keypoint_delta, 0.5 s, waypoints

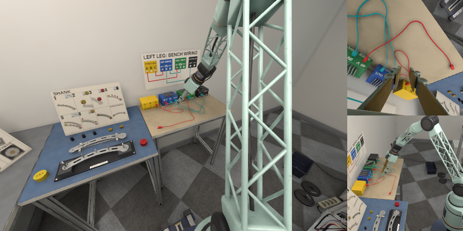R 46 498 873, -45 84 28, -50 2 -87, 31. Base. Camera 614, 0 59 81, 100 0 0

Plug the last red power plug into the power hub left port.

R405504373472512432528510418 B500500500
